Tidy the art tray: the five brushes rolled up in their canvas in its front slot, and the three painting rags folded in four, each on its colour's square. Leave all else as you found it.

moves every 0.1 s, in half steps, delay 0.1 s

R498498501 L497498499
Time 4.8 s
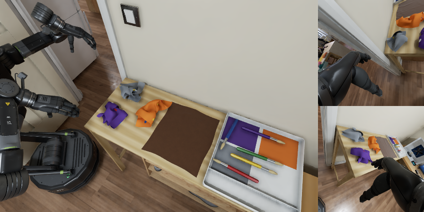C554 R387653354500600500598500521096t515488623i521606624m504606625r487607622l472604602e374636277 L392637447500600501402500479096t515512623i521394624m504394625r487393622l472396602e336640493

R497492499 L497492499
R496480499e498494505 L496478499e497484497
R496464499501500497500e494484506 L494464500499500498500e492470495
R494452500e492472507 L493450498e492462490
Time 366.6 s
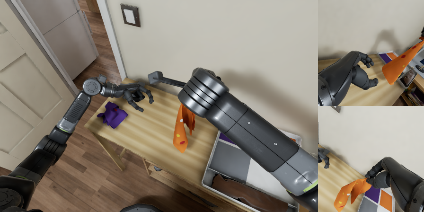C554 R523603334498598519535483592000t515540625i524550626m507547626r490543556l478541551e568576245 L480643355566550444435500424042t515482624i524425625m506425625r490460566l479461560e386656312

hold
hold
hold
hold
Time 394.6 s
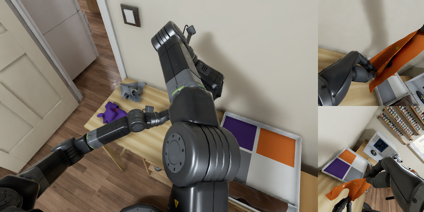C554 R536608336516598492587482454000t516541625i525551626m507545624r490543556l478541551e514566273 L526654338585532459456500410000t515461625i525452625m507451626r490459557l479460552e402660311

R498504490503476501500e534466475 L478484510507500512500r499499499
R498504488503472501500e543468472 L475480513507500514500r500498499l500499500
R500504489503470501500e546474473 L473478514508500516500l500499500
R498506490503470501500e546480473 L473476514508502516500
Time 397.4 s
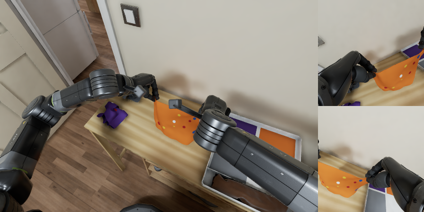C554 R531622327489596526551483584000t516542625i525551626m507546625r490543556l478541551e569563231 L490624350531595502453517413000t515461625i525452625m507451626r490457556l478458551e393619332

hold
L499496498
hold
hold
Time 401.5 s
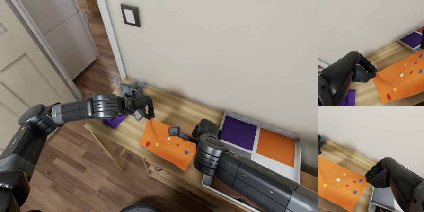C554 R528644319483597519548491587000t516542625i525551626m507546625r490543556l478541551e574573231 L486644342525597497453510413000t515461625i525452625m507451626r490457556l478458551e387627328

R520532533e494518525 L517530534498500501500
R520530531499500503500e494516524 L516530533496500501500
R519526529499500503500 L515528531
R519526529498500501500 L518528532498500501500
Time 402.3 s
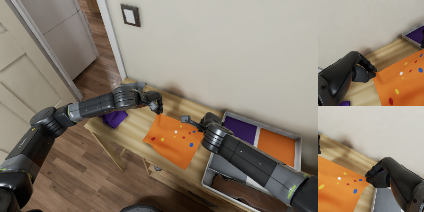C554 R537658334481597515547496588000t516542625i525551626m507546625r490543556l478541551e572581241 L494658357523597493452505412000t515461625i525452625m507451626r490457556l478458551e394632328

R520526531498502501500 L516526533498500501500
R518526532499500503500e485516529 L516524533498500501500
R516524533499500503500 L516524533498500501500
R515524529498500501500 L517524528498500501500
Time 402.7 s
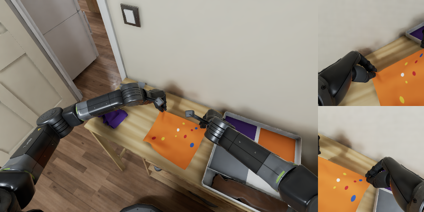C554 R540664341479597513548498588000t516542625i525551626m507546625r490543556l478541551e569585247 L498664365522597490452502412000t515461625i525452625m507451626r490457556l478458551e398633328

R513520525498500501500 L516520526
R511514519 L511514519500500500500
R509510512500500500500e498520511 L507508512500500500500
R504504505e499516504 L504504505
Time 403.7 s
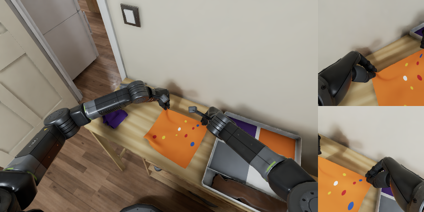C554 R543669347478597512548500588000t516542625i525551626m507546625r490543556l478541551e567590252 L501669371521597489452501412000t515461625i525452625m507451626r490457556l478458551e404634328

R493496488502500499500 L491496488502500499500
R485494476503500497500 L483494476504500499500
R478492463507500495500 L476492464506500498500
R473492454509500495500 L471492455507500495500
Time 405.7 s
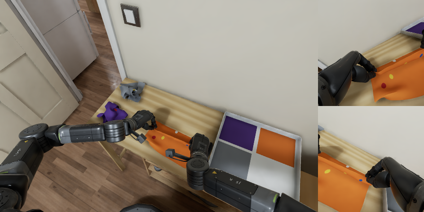C554 R528675323493593536545471584000t516542625i525551626m507546625r490543556l478541551e576601241 L485674347534593514454530416000t515461625i525452625m507451626r490457556l478458551e379644318

R486508478529500485500 L485508476526500484500
R486508479527500486500 L487508477525500487500
R491504486516500492500 L493504486516500492500
hold
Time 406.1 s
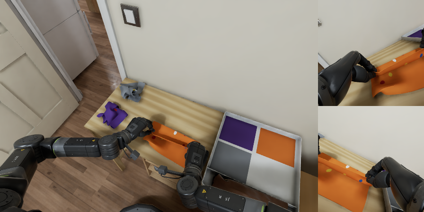C554 R525676319502584554542451576000t516542625i525551626m507546625r490543556l478541551e576611241 L483676342543585531458549424000t515461625i525452625m507451626r490457556l478458551e372650311

hold
hold
hold
hold
hold
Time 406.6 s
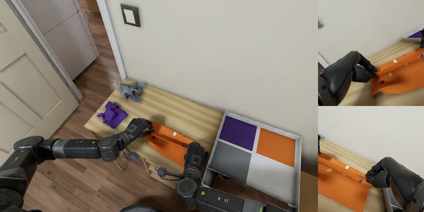C554 R525676319502584554541450576000t516542625i525551626m507546625r490543556l478541551e575612241 L483676342544584532459550424000t515461625i525452625m507451626r490457556l478458551e372651310

R495500491502500499500 L495500491501502497500
R489502483502502499500 L490504484503504497500
R482506474504504499500e493514509 L484510480504504499500
R479508471504504499500 L480512480504504499500
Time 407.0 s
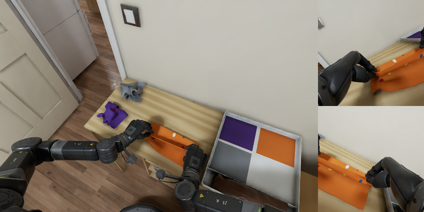C554 R524677317503583555542449575000t516542625i525551626m507546625r490543556l478541551e575613241 L482677340546583532458552426000t515461625i525452625m507451626r490457556l478458551e370651308

R476514470504504499500 L479514478503504497500e476496485
R479518471505504496500 L482516479505504496500e477500485
R482520474 L484518480e481504483
R484520480504502499500 L488518483504502499500e485506482
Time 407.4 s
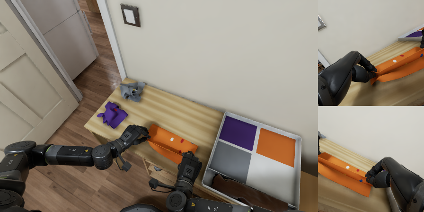C554 R519680311506582558543446572000t516542625i525551626m507546625r490543556l478541551e573619243 L478681336548581533457555428000t515461625i525452625m507451626r490457556l478458551e365651305

R489516487504502499500 L491514488e489504487
R492512490504500499500e496526495 L493512492502500499500e492502490
Re499518492 L496506495
R501500497500500500500
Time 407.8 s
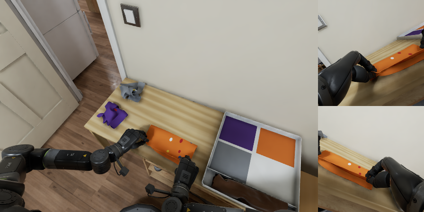C554 R517684309507580559543444571000t516542625i525551626m507546625r490543556l478541551e571624243 L476684334549580534457556429000t515461625i525452625m507451626r490457556l478458551e362652302

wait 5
R502500499 L500498500
hold
hold
hold
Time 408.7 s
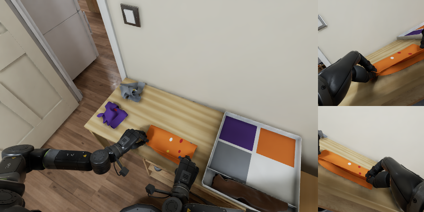C554 R517684309507580559543444571000t516542625i525551626m507546625r490543556l478541551e571625243 L476684334549580534457556429000t515461625i525452625m507451626r490457556l478458551e362652302

R501496497t500510496i498495498m499498498r500500501 L499496498t501488496i498504499m499504497
R501494496t499498499i499506500m500509501r500498503l501498502 L499494496t501500498i501490502m500493499r500502503l500501501
R500494494498500501500t499484500i500516500m501522502r500497506l500499504 L496494495498500501500t500513499i500481501m500479500r500501505l500501504
R502494493t499479500i500520500m501521501r500498508l501498505 L494494496t500518499i500479501m500482499r500502506l501502505
R501494496498500501500t499480500i499517499m500520500 L496494495i499482499m500483500
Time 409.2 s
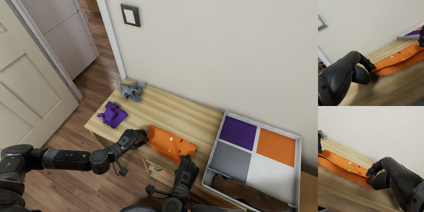C554 R517683308507581559543445571010t515534624i524560626m507559626r490541560l478540554e571625242 L475683333549581534457556429011t515466624i525441627m506439626r490459560l478459553e362652302

R501496496t500491500i499508500m499510500r500500504l500500502 L499496496498500501500t500509500i499490499r500500502l500501502
Ri499502499m499505500r500500502l500500502 L499496498r500500502l500500502
Lm500499500r500500502
Rl500500502 Lr500500502
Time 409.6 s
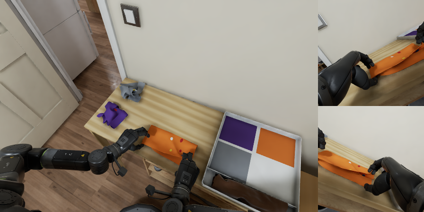C554 R517683307507581558543445571037t515521624i523572625m506573625r490540566l478539557e572624242 L475682333548581533457555428036t515479624i524428626m506427625r490459563l478460557e361651302

Lr500500502l500500502
R501496497498500501500
R503482497495500504500l501500501 L498492501499500503500
R508468497489498506500 L494482502495500504500l501501501
R510462503485490505500 L491472505492500507500
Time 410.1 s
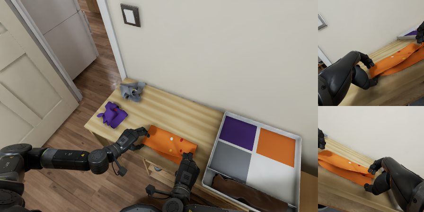C554 R518681307506582557544447572036t515521625i523572625m506573625r490540566l478539559e573623241 L474682333548582533457554428037t515479624i524428626m506427625r490459566l478460559e361650302

R508464510482480502500e524432479 L490468508490502508500
R505468515483474500500e520428480 L490468512490504508500
R504474518485472499500e516438479 L489470517491506510500
R502478518485470499500e510444481 L488472521493506509500
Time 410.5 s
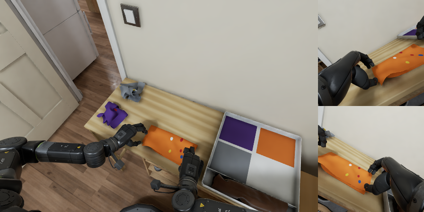C554 R519674309498589546535457583036t515521625i523572625m506573625r490540566l479539559e577610237 L472676335544586526453547425037t515479624i524428626m506427625r490459566l479461560e360644307

R503476520487470498500e507442485 L489472523495508508500
R501474521487470498500 L490472525495508508500
R501476521487470498500 L489474523495508508500
R501476521487470498500 L489474523495508508500
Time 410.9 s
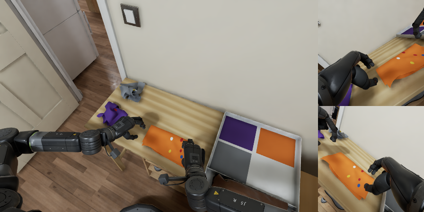C554 R519670313490593535515466593036t515521625i523572625m506573625r490540566l479539559e579598234 L469671340539590520446540426037t515479624i524428626m506427625r490459566l479461560e358635311

R501476521485470499500 L490474520494508506500
R501476521485470499500e484446510 L490474520494508506500
R499476522487472498500e476438517 L489474523495508508500
R500478519489474498500 L493476522495508508500
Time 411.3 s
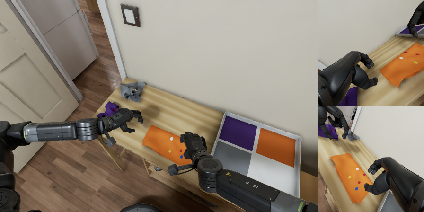C554 R519665317485596522493477597036t515521625i523572625m506573625r490540566l479539559e577586235 L467665344535593513439533428037t515479624i524428626m506427625r490459566l479461560e356627313

R501480515489476498500 L493480517496508506500
R500480513491480499500 L494482513498506505500
R499484509494486500500 L496486508497502503500
L499490503
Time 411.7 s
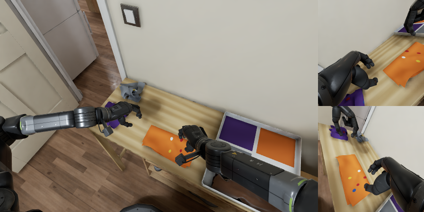C554 R519661321483598511475485596036t515521625i523572625m506573625r490540566l479539559e568570241 L465661348531595508434528430037t515479624i524428626m506427625r490459566l479461560e356623314

R501496497
hold
L501498497501502502500
L501498497
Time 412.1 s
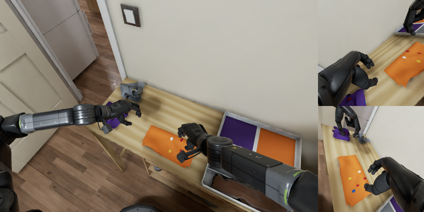C554 R519660321483598509473486595036t515521625i523572625m506573625r490540566l479539559e565567242 L465661349531595507434527430037t515479624i524428626m506427625r490459566l479461560e356622315

L501498497500500500500
hold
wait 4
R501498496
hold
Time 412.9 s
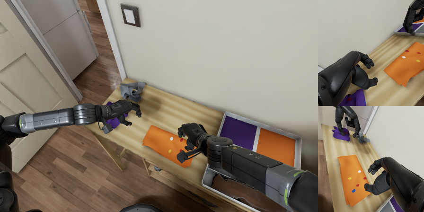C554 R519660321483598509473486595036t515521625i523572625m506573625r490540566l479539559e565567242 L465661349530595507433526430037t515479624i524428626m506427625r490459566l479461560e356622315

hold
hold
R494502502501492497500
R489506506501484496500
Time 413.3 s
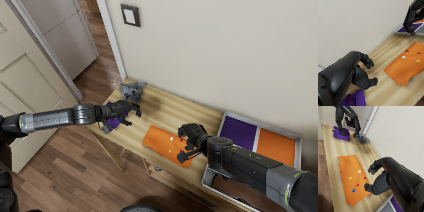C554 R519660321483598509472486595036t515521625i523572625m506573625r490540566l479539559e565567242 L465661349530595507433526430037t515479624i524428626m506427625r490459566l479461560e356622315

R486510509500480494500
R484510510501480496500
R486510507501478496500e482504526
R486512507500474494500e484508525
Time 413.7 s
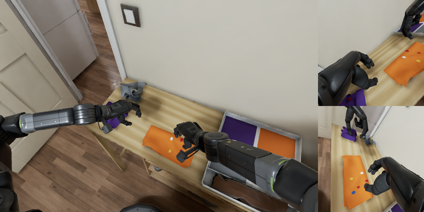C554 R515663323485599507458487590036t515521625i523572625m506573625r490540566l479539559e560566248 L465661349530595507433526430037t515479624i524428626m506427625r490459566l479461560e356622315

R483516511499470492500e481514530
R479518512499468492500e478516533
R479514512499468492500e475514532
R479514512499468492500
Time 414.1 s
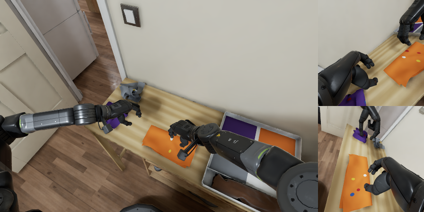C554 R512667326490599503438491578036t515521625i523572625m506573625r490540566l479539559e556568254 L465661349530595507433526430037t515479624i524428626m506427625r490459566l479461560e356622315

R479516512499468492500
R479516512501468491500e481526530
R479520512501468491500e487534528
R483530511500472494500e492544526
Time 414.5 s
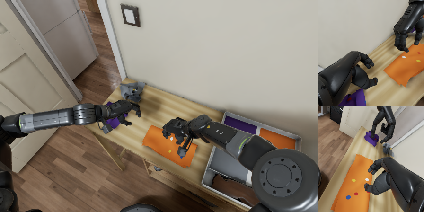C554 R507671329496600501420496560036t515521625i523572625m506573625r490540566l479539559e550572261 L465661349530595507433526430037t515479624i524428626m506427625r490459566l479461560e356622315

R484542510499476496500e494554525
R488548507499484498500e502558518
R492548503502492499500e505552513
R497540499e508542505
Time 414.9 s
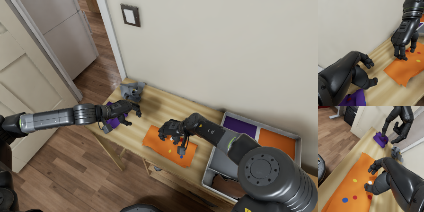C554 R504680331499600500412499547036t515521625i523572625m506573625r490540566l479539559e549583266 L465661349530595507433526430037t515479624i524428626m506427625r490459566l479461560e356622315

R499528496e506532504 L501498496
R501514497500500500500
hold
hold
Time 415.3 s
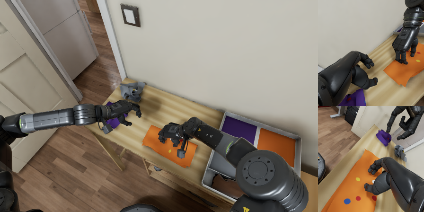C554 R504686331499600500412499547036t515521625i523572625m506573625r490540566l479539559e550590267 L465661349530595507433526430037t515479624i524428626m506427625r490459566l479461560e356622315

hold
R501498497
R501500497
R501502497
R501502497
R501502497
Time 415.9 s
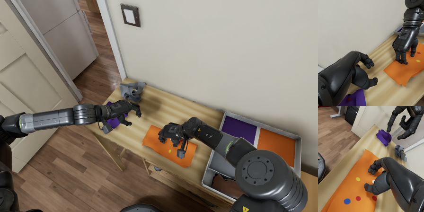C554 R504686331499600500412499547036t515521625i523572625m506573625r490540566l479539559e550590267 L465661349530595507433526430037t515479624i524428626m506427625r490459566l479461560e356622315

R501502497
hold
hold
Rt500505500i500497501m500495500
R499500498
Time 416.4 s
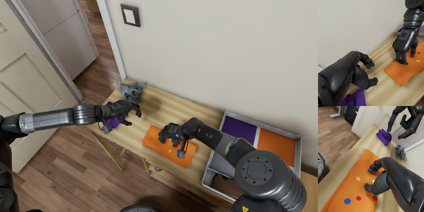C554 R504687331499600500412499547036t515521624i523572625m506573625r490540566l479539559e550590267 L465661349530595507433526430037t515479624i524428626m506427625r490459566l479461560e356622315

R499502498t500505500i500496500m500495500
Rt500505500i500494500m500495500
Rt500505500i500493500m500495500
Rt500506500m500495500
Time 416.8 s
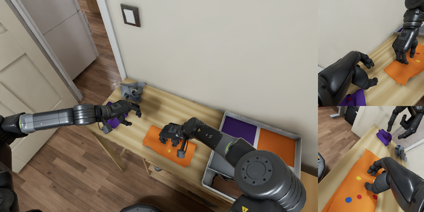C554 R504687332499600500412499547026t515525625i523567626m506566625r490540566l479539559e550591267 L465661349530595507433526430037t515479624i524428626m506427625r490459566l479461560e356622315

Rt500506500i500493500m500495500
Rt500507499i500492499m500495500
R501500496t500508499i500492499m500495500
Rt500507499i500492499m500495500
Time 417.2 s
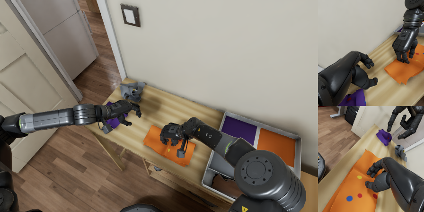C554 R504687332499600500412499547015t515530625i524560626m506560625r490540566l479539559e550590267 L465661349530595507433526430037t515479624i524428626m506427625r490459566l479461560e356622315

R501502497i500494500m500495500
Rt500505500i500495500m500495500
Rt500505500i500494500m500494500
Rt500506500i500494499m500494500
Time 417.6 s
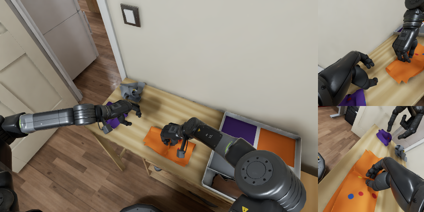C554 R504687332499600501412499547004t515534625i524553626m506555626r490540566l479539559e550591267 L465661349530595507433526430037t515479624i524428626m506427625r490459566l479461560e356622315

Rt500502499i500494498m500494499
R501502496t500506498i499497499m500497498
R501502496t501512496i498496498m500495497r500500499l500500499
Rt502517495i497494498m499494497r500500497l500500497
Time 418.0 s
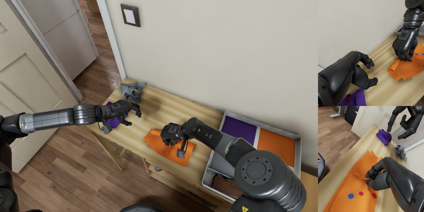C554 R504687332499600500412499547000t514535625i524549625m506551625r490540566l479539559e550590267 L465661349530595507433526430037t515479624i524428626m506427625r490459566l479461560e356622315

R501500497t502518494i498493497m499493496
Rr500500497
Ri498493497r500500497l501501498
Rl501501498
Rr500500497l501501498
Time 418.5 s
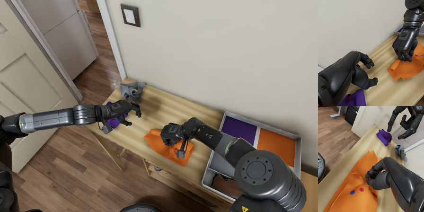C554 R504687332499600500412499547000t514538624i524549625m506551625r490540562l479540556e550591267 L465661349530595507433526430037t515479624i524428626m506427625r490459566l479461560e356622315

Rt502514495i498495498m499495497
Rt501503498i499505500m500504499r500500501l501499501
Rt501490500i500516501m500516500r500500504l500500503
Rt501483500i501519501m500519500
Rt501482501i500519500m500517501l500500503
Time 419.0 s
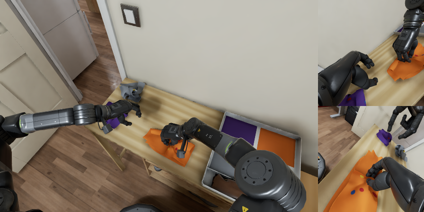C554 R504687331499600500412499547008t515535624i524556625m506560625r491540563l479540556e550591267 L465661349530595507433526430037t515479624i524428626m506427625r490459566l479461560e356622315

Rt500487500i499518499r500500502l500500502
Rt500492500i499515498m500503500r500500502
Rt500494500i499507499l500499501
Ri500498501
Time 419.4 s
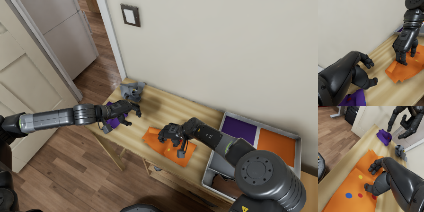C554 R504687332499600500412499547039t515520624i523578624m506572625r491540565l479540559e550591267 L465661349530595507433526430037t515479624i524428626m506427625r490459566l479461560e356622315

Rt500504500i500499501m500499500
R501500497t501512499i500497501m500497499r500500498l500500499
Rt501517498i500496500m500494499r500500497l500500497
Rt501515498i500495500l501500497
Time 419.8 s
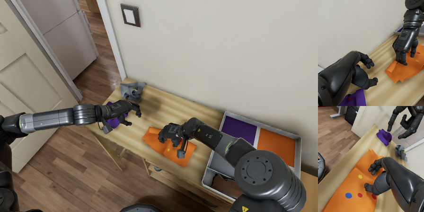C554 R504687332499600500412499547033t515525624i523576625m506570624r491540565l479539559e550591267 L465661349530595507433526430037t515479624i524428626m506427625r490459566l479461560e356622315

Ri500495499m500496499r500500497
R501500497t500502500m500498500r500500497l501501498
Rt499498501i500498500l500500498
Rt499496501m500500501r499500497l500500498
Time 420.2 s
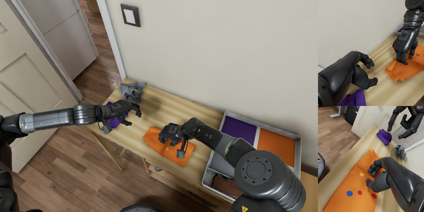C554 R504687332499600500412499547017t516536622i523571624m506565624r491540561l479540555e550591267 L465661349530595507433526430037t515479624i524428626m506427625r490459566l479461560e356622315

Rt499496501i500500501r499501498l500501498
Rr499502499l500501500
Rt500497501r500501501
Rt500497501m500501501
Rt500493501i501502500m500505501r500500503l500500502
Rt500488501i501504500m500509501r500500504l500500503
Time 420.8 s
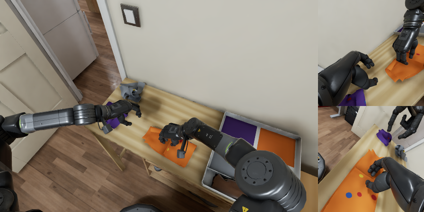C554 R504687332499600500412499547021t515532623i523571625m506565625r490541560l479540554e550591267 L465661349530595507433526430037t515479624i524428626m506427625r490459566l479461560e356622315

Rt500487501i501505500m500510500r500500504
Rt500487500i500504500m500509500r500500502
Rt500489500i500503500m500506500r500500502l500500502
Rt500491500i500502500m500504500
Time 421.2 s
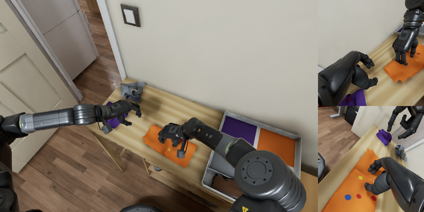C554 R504687332499600500412499547038t515522624i524575625m506575625r490541564l478540557e550591267 L465661349530595507433526430037t515479624i524428626m506427625r490459566l479461560e356622315

Rt500493500
Rt500495501r500499501l500499501
Rt500498500m500502500l501499501
R501498497t500506500i500498500m500498500l501499500
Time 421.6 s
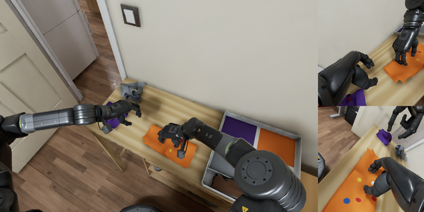C554 R504687332499600500412499547047t515515624i524576625m506578625r490540566l478540559e550591267 L465661349530595507433526430037t515479624i524428626m506427625r490459566l479461560e356622315

Rt501513499i499495500m500495500r500500497l501500498
Rt501516498i499493499m500493499
Rm500494499r500500497l501500497
Rt500505499i500496499r500500497
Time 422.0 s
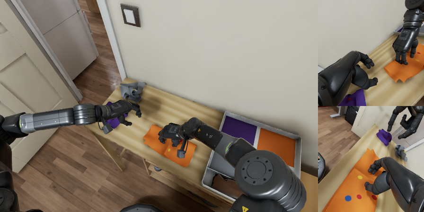C554 R504687332499600500412499547029t516528623i523571625m506573624r490540563l479540558e550591267 L465661349530595507433526430037t515479624i524428626m506427625r490459566l479461560e356622315

Rt499499500i500498500m500498500r500500497l500500498
Rt499497502r500500497l500500498
Rt499496501i500500501m500500501r500501498
Rt500497501l500501499
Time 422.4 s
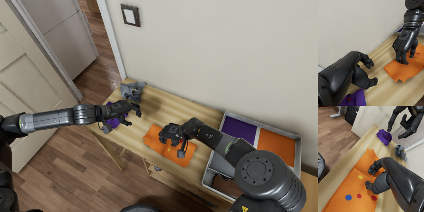C554 R504687332499600500412499547026t515528623i523569625m506571624r490540560l479540555e550591267 L465661349530595507433526430037t515479624i524428626m506427625r490459566l479461560e356622315

Rm500500501r500501501l500501500
Rl500500502
R499492498r500500503 L497496499
R497478497499500498500l500499502e499486498 L489494504502504499500
R488468502499500496500t500495501i501503500m500501500r500499505l500499504e496484499 L477488508503508497500
R471466513t500491501i501507500m500506500r500499503l500499503e486488507 L465486510504510494500
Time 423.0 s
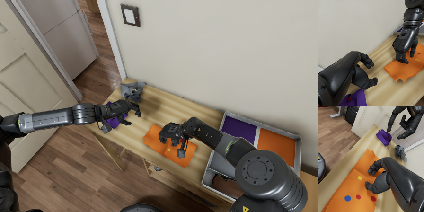C554 R503685331500600500412500547028t515526624i523569625m506571625r491541562l479540556e550589267 L464660350530595507433527431037t515479624i524428626m506427625r490459566l479461560e355621314

R454476521499500498500l500500502e474502518 L460484512504512494500
R449480529499502498500r499500501e468508522 L458480513505512496500
R448488527e468520524 L460482514505512496500
R450486531e470522522 L460482514504514494500
